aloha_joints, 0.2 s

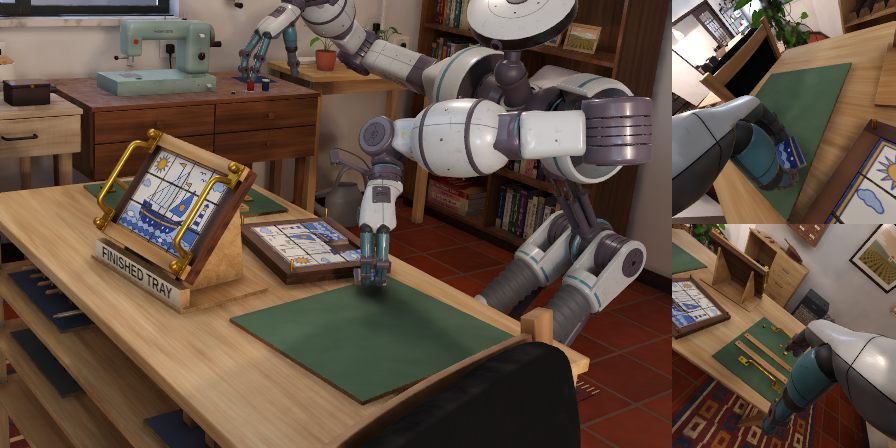R joints 13 91 58 123 95 -84 24, 560 -430 294, 0 0 -100, 98 21 0, 119, tips 21 -14 152, 30 130 154, 6 130 155. L joints 146 48 -114 119 68 -100 129, 699 257 50, 0 1 -100, -49 -87 -1, 53, tips 21 -19 153, 30 -93 155, 6 -93 154. Torso joints 285. Base. Camera 1640 1587 693, -51 -79 -32, -85 52 8
[2.540, 0.845, -1.985, 2.083, 1.189, -1.747, 2.246, 0.45, 0.021, -0.019, 0.153, 0.030, -0.093, 0.155, 0.006, -0.093, 0.154, 0.222, 1.587, 1.005, 2.147, 1.660, -1.471, 0.415, 1.00, 0.021, -0.014, 0.152, 0.030, 0.130, 0.154, 0.006, 0.130, 0.155, 0.285, 0.000, 0.000, 0.000]

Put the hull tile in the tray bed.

[2.543, 0.837, -1.976, 2.081, 1.204, -1.761, 2.254, 0.33, 0.022, -0.026, 0.152, 0.030, -0.089, 0.154, 0.006, -0.090, 0.154, 0.222, 1.587, 1.005, 2.147, 1.659, -1.471, 0.415, 1.00, 0.021, -0.013, 0.152, 0.030, 0.130, 0.154, 0.006, 0.130, 0.155, 0.285, 0.000, 0.000, 0.000]
